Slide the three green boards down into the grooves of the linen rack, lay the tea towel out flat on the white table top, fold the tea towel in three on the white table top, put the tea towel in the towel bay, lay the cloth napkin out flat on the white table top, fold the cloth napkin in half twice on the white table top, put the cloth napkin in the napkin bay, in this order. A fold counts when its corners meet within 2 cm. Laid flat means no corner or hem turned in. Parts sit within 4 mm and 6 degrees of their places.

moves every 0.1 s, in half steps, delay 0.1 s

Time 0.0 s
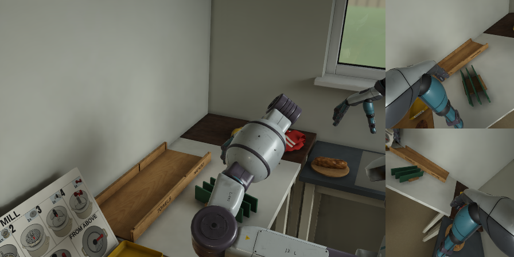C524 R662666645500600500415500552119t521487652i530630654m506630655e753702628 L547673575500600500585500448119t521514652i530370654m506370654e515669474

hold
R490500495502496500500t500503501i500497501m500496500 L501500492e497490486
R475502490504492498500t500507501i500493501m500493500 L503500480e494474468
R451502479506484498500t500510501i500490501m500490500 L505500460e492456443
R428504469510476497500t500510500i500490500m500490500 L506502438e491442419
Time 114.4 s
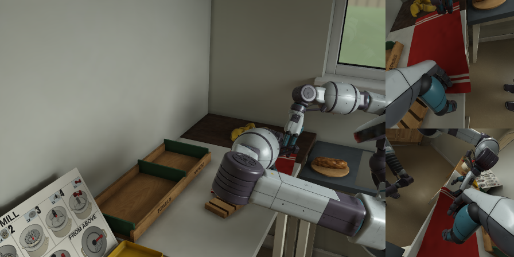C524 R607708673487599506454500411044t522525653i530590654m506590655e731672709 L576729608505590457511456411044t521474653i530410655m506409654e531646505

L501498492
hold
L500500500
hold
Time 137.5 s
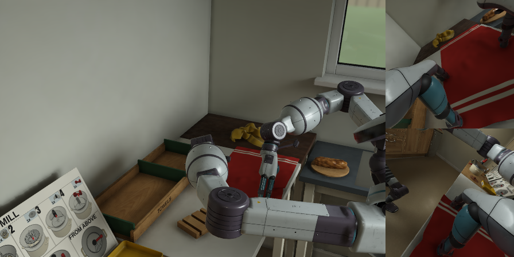C524 R578733624499600498465498406118t522491652i530630654m506630655e677660711 L524733644500600502472502404117t522509652i530372654m506370655e526675506

hold
hold
Rt501500500 Lm501500499
hold
Rm500500499
Rt501501500
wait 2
Lm499500500
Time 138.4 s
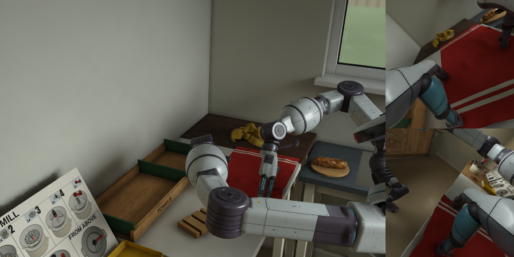C524 R578733624499600498465498406119t522491652i530630654m506630654e677660711 L524733644500600502472502404117t522509652i530372654m506369654e526675507

Lt501500500
Lm499501501
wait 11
Rt500502501 Lt500499500
R496502498 L496502498m500500499
R490502493 L490502495
R483502489500502500500 L483502491500502500500
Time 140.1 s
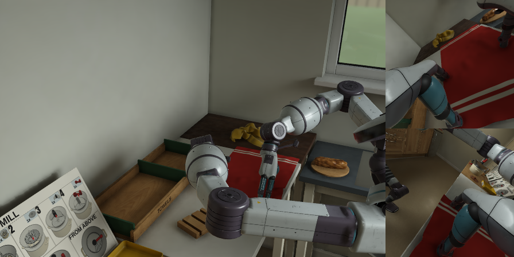C524 R578733624499600498465498406119t522491652i530630654m506630654e676660711 L524733643500600502472502404117t522508652i530372654m506370654e526675506

R477502484 L479502489
R475502480 L475502484
R473502478498502500500t500501500m500501501 L475502484500502498500m500500501
R473504478498504502500 L473502484t499501500
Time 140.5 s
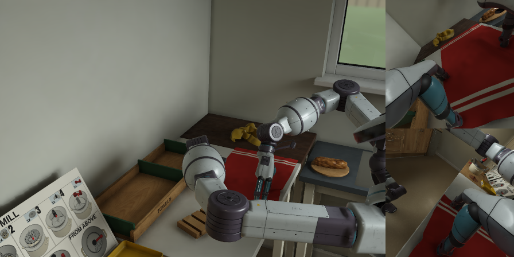C524 R574733620500600499465499406118t522491652i530630654m506630654e671658709 L520733641500600502471502404117t522508652i530372654m506370654e525676505

R473504478 L473502486500502500500
R473504480500502500500 L473502484500502500500e501500492
R471504480500502500500 L473502484500504500500
R473504482 L475502486
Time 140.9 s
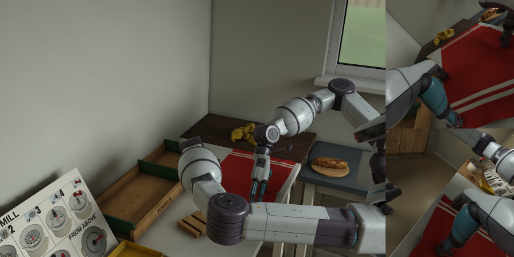C524 R569733616500600498463499407119t522491652i530630654m506631655e665656708 L515733638501600502469502405118t522509652i530372654m506369655e525678503

R479504485500502500500t499499501 L481504489t500503501
R485504489500502500500t499499500 L484502493t500504500m500501500
R489504491 L488502495
R492500495 L492500497t500502499
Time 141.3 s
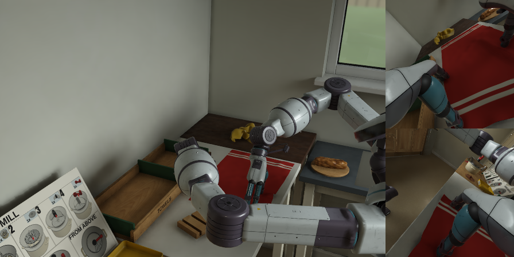C524 R565733613500600498461498408119t522489652i530630654m506631655e659654705 L511733635501600502468502405119t522512652i530372654m506370655e525679502

R496496500t500503500 L498494498
R498486502m500499500 L500486500
R500478502t500499500e508498503 L502478500
R500470500t499496500 L500470500
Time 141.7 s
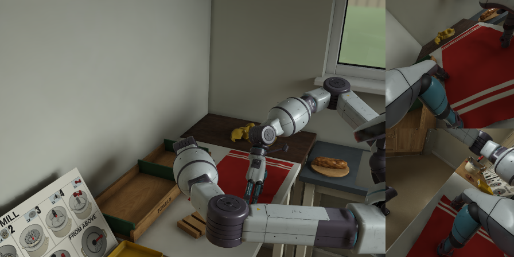C524 R564731613500600498461498408118t522492652i530630654m506630655e659654705 L510732635501600502468502405119t522513651i530372654m506370655e525678501

R500470500 L500468500e502480500
R500470500t500497500 L500470502
R500478500 L500478500
R500490500 L500490500
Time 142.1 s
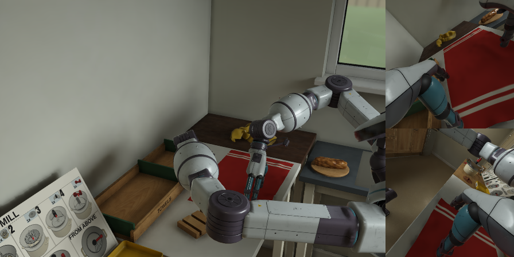C524 R564725613499600498461498408119t521486652i530630654m506630655e660652705 L510725635501600502468502405119t522513651i530372654m506370655e526675502

R498496500
hold
hold
hold
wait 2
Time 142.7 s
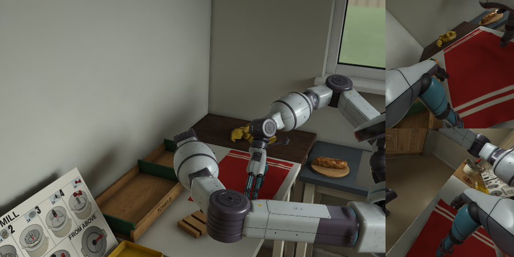C524 R564725613499600498461498408119t522486652i530630654m506630655e660651705 L510725635501600502468502405119t522513651i530372654m506370655e526674502

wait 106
R500492498t500502501i500498501m500498500 L500492498500502500500t500491502i500502500m500502500
R500482494t500505501i500495501m500495500 L500482496t500487502i500505500m500506500
R503466490500502500500t500508501i500492501m500492500 L498468494500504500500t499486501i500507500m500509500
R503458486t500511501i500492500m500490500 L499458492500504500500t499488500i500505499m500510500
R501452484t500512501i500496499m500490500 L497450490502506500500t500489500i500504498m500510500e502478494
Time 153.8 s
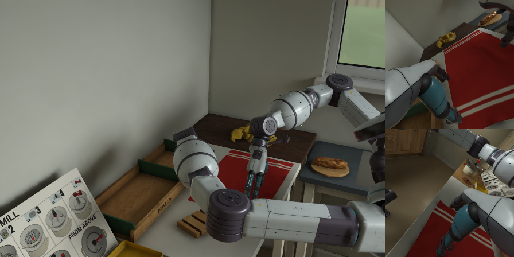C524 R564721612499600498461498408112t522490653i530621656m506625655e661650705 L510721635501600502467502406103t522501653i530380656m506376655e526674502

R499452482i500497498m500489500e498482494 L495448488502506500500t500493500i500505499m500510500
R498452476500502500500i500496499m500489500 L493452482502508498500t500495500i500507500m500510500
R498462468t499501498i500493499m500495500 L493464478500510498500i500510500m500505500
R497486462t499505499i500491500m500496500 L490488471500508498500i500504500m500505500
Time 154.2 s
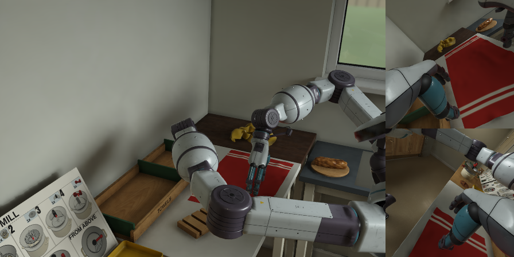C524 R564712608499600498460498408089t522503654i530614655m506611655e660645703 L510712632501600503462503407082t521490653i530388655m506389655e526670500

R497514458500498500500t500508500i500496500m500496500 L490516467500506500500t500499500i500504500m500504500
R494538464t500504500i500496500 L490540469t500497500i500501500m500501500e498518474
R494546472500496500500t500504500 L493548478502502498500t500490500i500506500m500502500
R497552480t500505500i500496500m500498500 L493552483t500501500i500501500
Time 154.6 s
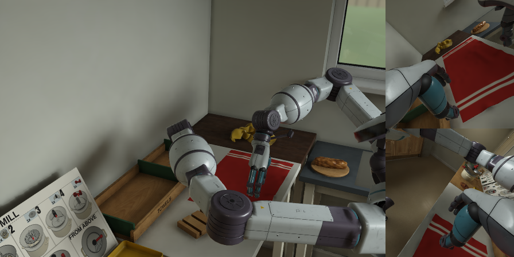C524 R563714599500600499461499408076t521509653i529606655m506605655e653644700 L508714625501600504458504409073t521488653i530394655m506394655e526674495

R499550482t500499500i500499500m500500499 L495550488t500503500e499522486
R499546484t500501500i500498500m500499500 L497544488
R499540486498498500500t500499500i500501500m500501500 L499536490
R497530492 L499530492
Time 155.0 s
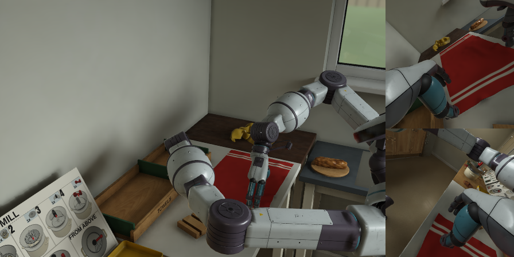C524 R563723596500600499462499408073t521511653i529604655m506604654e650645699 L507722623502600505458505409072t521488653i530395655m506395655e526677492

R496522494 L498520496500502500500
R498510498500500502500 L498510498
R502504498
hold
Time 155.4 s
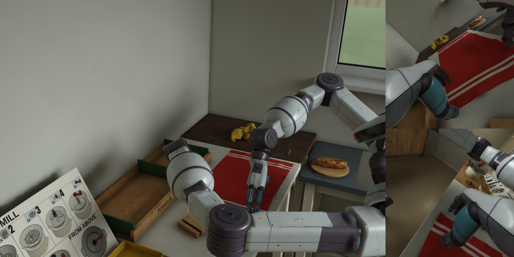C524 R563727595499600498463498407073t521511653i529605655m506605654e648647699 L506727622502600505457505410073t521488653i530395655m506395655e526680491

hold
L500502500
hold
R500502500
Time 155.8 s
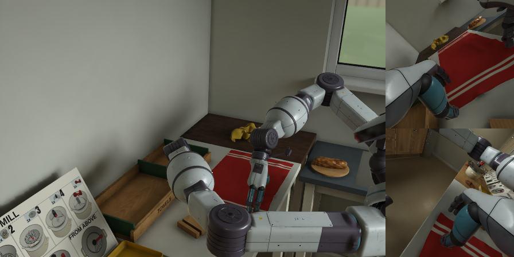C524 R563727595499600498463498407073t521511653i529605655m506605654e648647699 L506727622502600505457505410073t521488653i530395655m506395655e526680491

R502508502 L504510498
R504516504502500498500 L506520496
R504522502 L506526496
R500522500 L502522498
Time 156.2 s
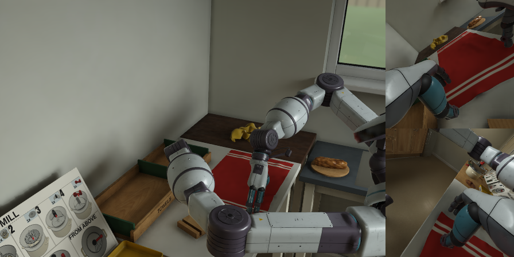C524 R563729595500600499463499407073t521511653i529605655m506605654e647648699 L507730621502600504457505410073t521488653i530395655m506395655e526682491

R500520500 L500518500e500502498
R500514500 L500514500
R500508500 L500508500
R500508500 L500508498
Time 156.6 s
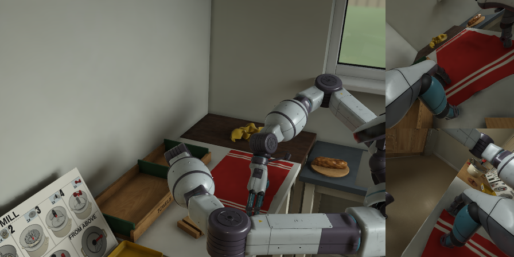C524 R563733595500600499463499407073t521511653i529605655m506605654e647649699 L507732621502600504457505410073t521488653i530395655m506395655e526682490

Rt501500500
hold
Rt501501500
hold
Lt502502501
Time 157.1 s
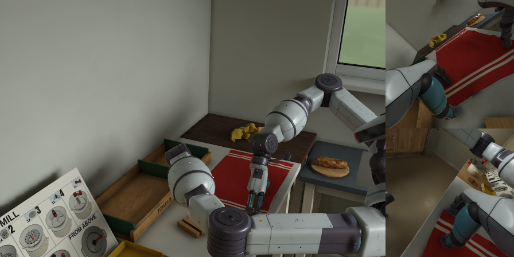C524 R564733595500600500463500407074t521511653i529605655m506605654e646649698 L508733621502600504457504410072t521488653i530395655m506395655e526682491

Rt501503500i500497500m500496500 Lt501496501i500503500m500504500
Rt501505500i500495500m500495500 Lt501495500i500504500m500505500
Rm500495500 Lt501496500i500504500m500505500
Ri500495500m500495500 L500510502t501496500i500505500m500505500
Rt500505500i500495500m500495500 Lt501496500i500505500m500505500
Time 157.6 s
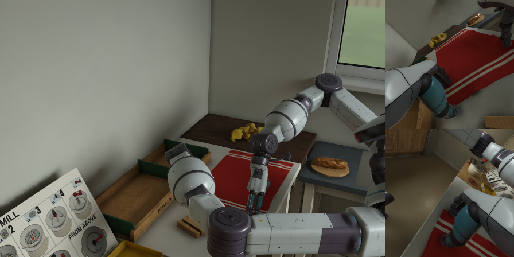C524 R564733595500600500463500407067t521512653i529600655m506599654e646649698 L507733621502600504457504410066t521487653i529400655m506401655e526682491

Rt500505500i500495500m500495500 Li500505500m500505500
Rt500505500i500495500m500495500 Lt501495500i500505500m500505500
Rt501505500i500495500m500495500 Li500506500m500505500
Rt501505500i501495500m500495500 Lt501494500i500506500m500505500
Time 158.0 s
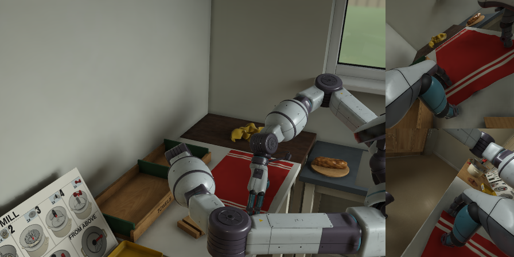C524 R564733595500600499463499407060t521515653i529596655m506594654e646649699 L507733621502600503457504410060t521487653i529406655m506407655e526681491

Rt501506500i501494500m500495500 L500508502i500506500m500505500
Ri500494500m500495500 Li500506500m500505500
Rt501506500i500494500m500495500 Lt501493500i500506500m500505500
Ri500494500m500495500 Li500506500m500505500
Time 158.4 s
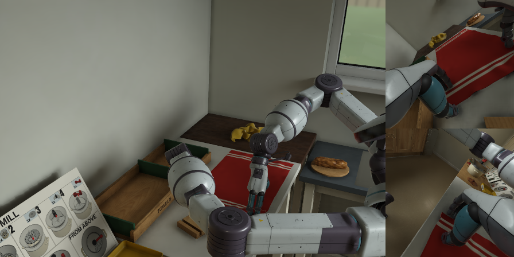C524 R564733595500600499463499407050t521518653i530590655m506586654e646649699 L507733621502600503457504410051t521486653i529415655m506414655e526681491

Rt500506500i500494500m500495500 Lt500493500i500506500m500505500
Rt500506500i500493500m500495500 Lt500492500i500506500m500505500
Rt500506500i500493499m500495500 Lt500492500i500506500m500505500
Rt501506500i500492499m500495500 Lt501491500i500506500m500505500
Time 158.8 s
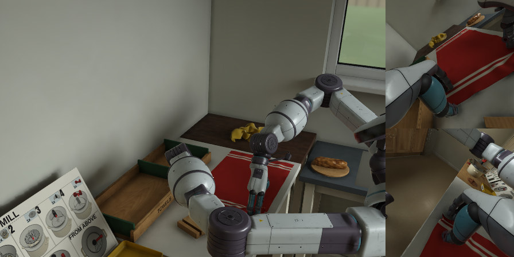C524 R564733595500600499463499407039t521522653i530584655m506580655e647649699 L507733621502600504457504410041t521483654i529423655m506421655e526681491

Rt501506500i500493500m500495500 Lt501491500i500506500m500505500
Rt501506500m500495500 Lt501490500i500507500m500505500
Rt501507500i500495500m500495500 Lt500490500i500507500m500505500
Rt500507500i500494500m500495500 Lt500489499i500507499m500505499
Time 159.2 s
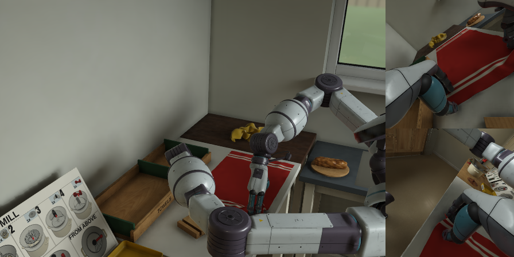C524 R564733595500600500463500407030t521526653i530577655m506574655e646649699 L507732621502600504457504410030t521478654i529430655m506426655e526681491

Rt500508500i500493500m500495500 Lt500489499i500507499m500505500
Rt500509500i500494500m500495500 Lt501489499i501506499m500505500
Rt500509500i500493500m500495500 Lt501491500i501505500m500505500
Rt501510499i500493499m500495499 Lt501491500i500503500m500505500
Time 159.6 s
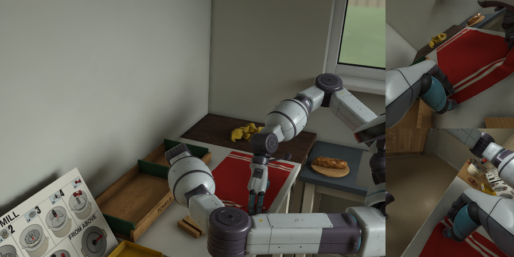C524 R564732595500600500462500407018t521530654i530569655m506568655e647648699 L508733621502600504457504410014t521470654i530438654m506433655e526682491

Rt501511499i500493499m500495500 Lt500491500m500505500
Rt501511499i500494499m500495500 Lt500490499m500505500
Lt500489499
Rt500509499 Lt500490499
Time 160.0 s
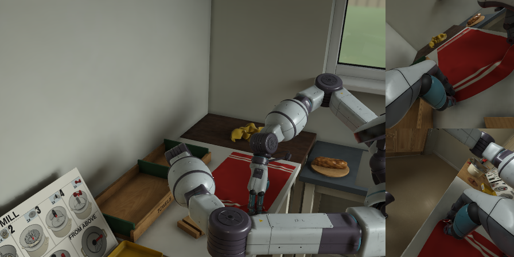C524 R564732595500600500463500407003t521538654i530561654m506562655e646648698 L507733621502600504457504410000t521461654i530442654m506439655e526682490

Rt500509499 Lt500492500
Rt500510499 Lt500492500
Rt501507498i500498499 Lt500491499
Rt501512497i499495498m500497498 Lt501489499
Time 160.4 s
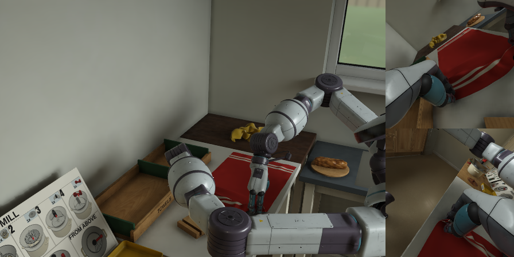C524 R564732595500600500463500407001t521540655i530562655m506562655e646648699 L508732621502600504457505410000t521456655i530440654m506440655e526682490

Rt502516496i499492497m500495498 Lt501489499
Rt502518495i499491497 Lt501492498i500501500
Rm500495498 Lt501488496i500505498m500502499
Lt502484494i499508497m500503498
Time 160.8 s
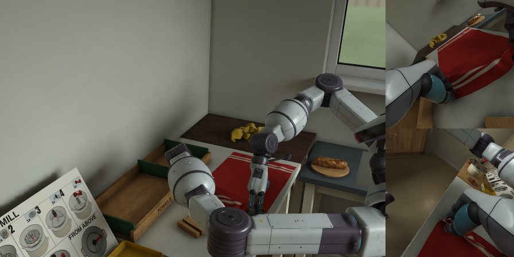C524 R564732595500600500463500407000t521541654i530561654m506561655e646648699 L507732621502600504457505410000t521452655i530438655m506440655e526682490

Lt502483495i499509497m500504498
Lt502484495
Li500510496
hold
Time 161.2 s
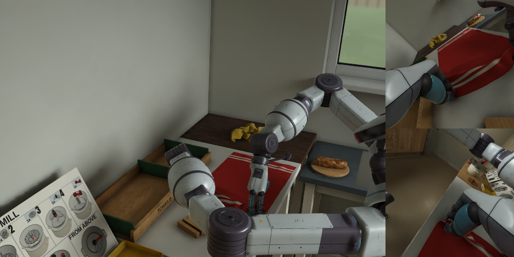C524 R564732595500600500463500407000t521540654i529560654m505561655e646649699 L508733621502600504457505410000t520451654i530439654m506441654e526682490

hold
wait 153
L498504500i499507498m500502499
L498500500t502495498i500497501m500492501
L498498502500500500500t501517501i500476504m499474503
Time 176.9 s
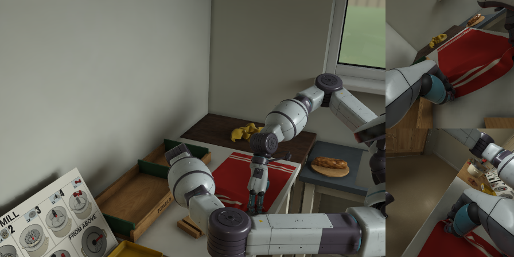C524 R564732595500600499463500407000t521540654i529560654m505561655e646649699 L508733621502600504457505410000t520450654i531439655m506441654e526682490

L500494502498500502500t501535500i501461501m499462501
L500490502496500502500t501530501i499465499m500464500
L500488502496500502500t500524498m501480498
L502488504496500502500i499491498m501492499
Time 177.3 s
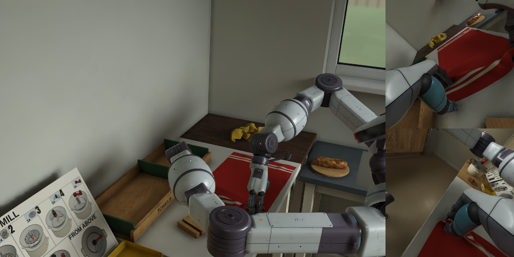C524 R564732595500600499462500407000t521540654i529560654m505561655e647648699 L508731621501600503457503410060t522480655i531401656m505400656e526681491

L504490506496500502500t500506499
L505492508496500502500m500499500
L503494508
L502496504
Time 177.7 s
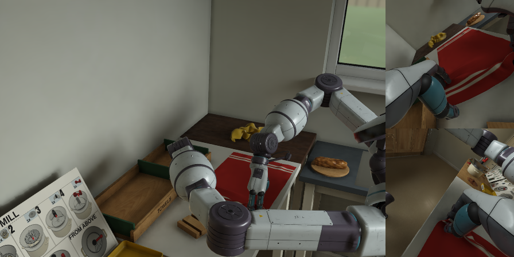C524 R564732595500600499462500407000t521540654i529560654m505561655e646648699 L509729622500600500457500410073t522489653i530395655m506396655e526679493

L500498502
hold
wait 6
L500508504500502500500
L504514506502502498500
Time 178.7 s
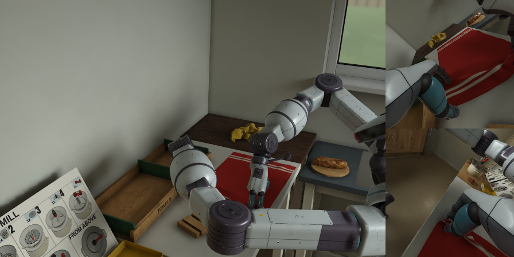C524 R564732595500600499462500407000t521540654i529560654m505561655e646648699 L509728623500600500457500410073t522489653i530395655m506396655e526678494

L504520506502502498500
L500520502e500504500
L498518500
L498512500
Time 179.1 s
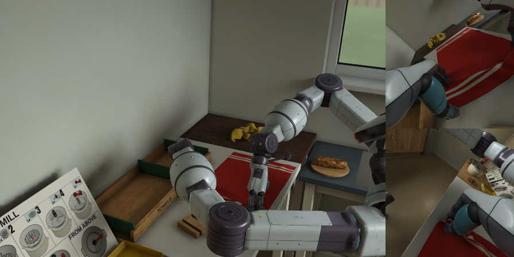C524 R564732595500600500462500407000t521540654i529560654m505561655e647648698 L509731624501600501456501410073t522489653i530395655m506396655e526680494

L500512500
L498508502
hold
hold
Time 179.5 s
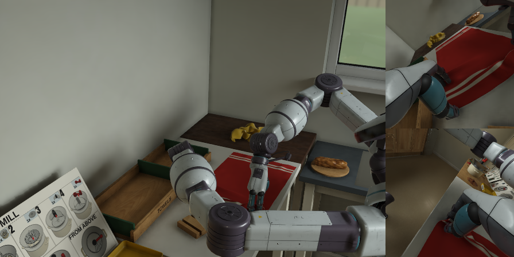C524 R564732595500600500462500407000t521540654i529560654m505561655e646648698 L509733624501600501456501410073t522489653i530395655m506396654e526680494

Lm500499500
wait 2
Lt500496500i500504500m500503500
Lt500495500i500505500m500505500
Li500505500
Lt500496500i500505500m500505500
Lt500496500i500505500m500505500
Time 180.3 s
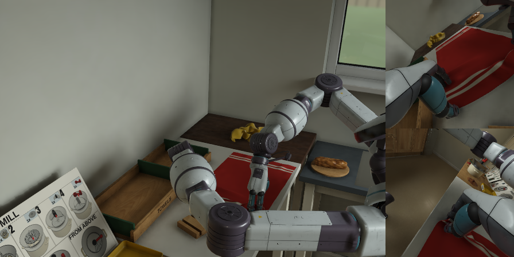C524 R564732595500600499462500407000t521540654i529560654m505561655e646648698 L509733624500600501456501410066t522486653i530400655m506400654e526680494

Lt500496500i500505500m500505500
Lt499496500i500505500m500505500
Lt499496500i500505500m500505500
Lt500495500i500505500m500504500
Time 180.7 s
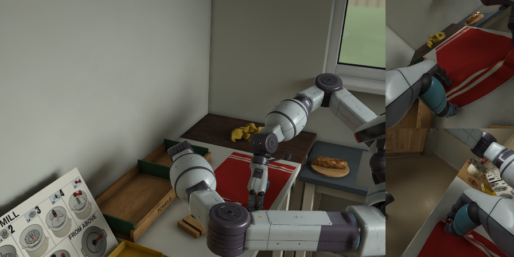C524 R564732595500600499462500407000t521540654i529560654m505561655e646648698 L509733624500600501456501410056t522482653i530406655m506406654e526680494

Lt500495500i500505500m500504500
Lt500495500i500505500m500504500
Lt500495500i500505500m500504500
Lt500494500i500505500m500504501
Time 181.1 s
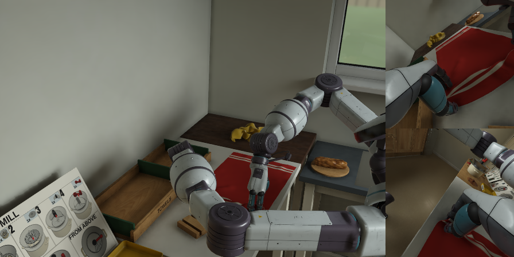C524 R564732595500600499463500407000t521540654i529560654m505561655e646648698 L509733624500600501456501410047t521479654i530411655m506411654e526680494

Lt500494500i500505500m500504501
Lt500494500i500506500m500505500
Lt500494500i500506500m500506500
Lt500494500i500506500m500505500
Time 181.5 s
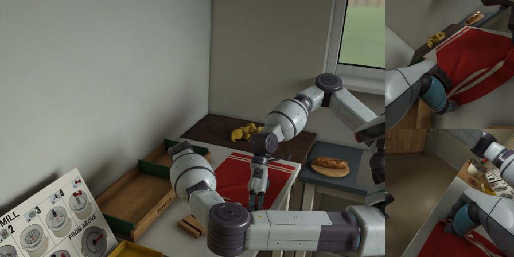C524 R564732595500600499462500407000t521540654i529560654m505561655e646648698 L509733624500600501456501410035t521473654i530418655m506417655e526680494

Lt500493500i500506500m500505500
Lt500493500i500506500m500505500
Lt500493500i500507500m500505500
Lt500492499i500507499m500505499
